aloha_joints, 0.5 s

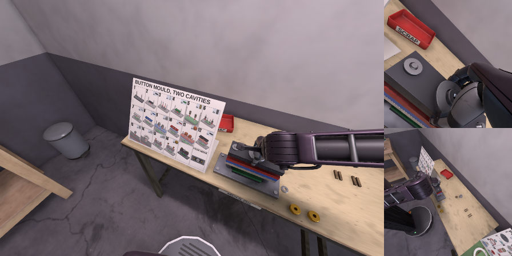R joints 114 29 -125 127 -127 66 -72, 460 -52 138, 0 0 -100, 100 1 0, 48, tips 14 10 105, 18 69 105, 3 70 105, -10 70 102, -23 66 91. Torso joints 677. Base. Camera 125 32 559, 63 30 -72, 43 -90 0
[1.985, 0.505, -2.179, 2.209, -2.210, 1.153, -1.248, 0.59, 0.014, 0.010, 0.105, 0.018, 0.069, 0.105, 0.003, 0.070, 0.105, -0.010, 0.070, 0.102, -0.023, 0.066, 0.091, 0.677, 0.000, 0.000, 0.000]

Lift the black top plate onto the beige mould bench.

[2.027, 0.514, -2.159, 2.214, -2.152, 1.154, -1.281, 0.40, 0.017, 0.053, 0.089, 0.017, 0.042, 0.099, 0.004, 0.056, 0.102, -0.010, 0.065, 0.101, -0.023, 0.064, 0.091, 0.677, 0.000, 0.000, 0.000]
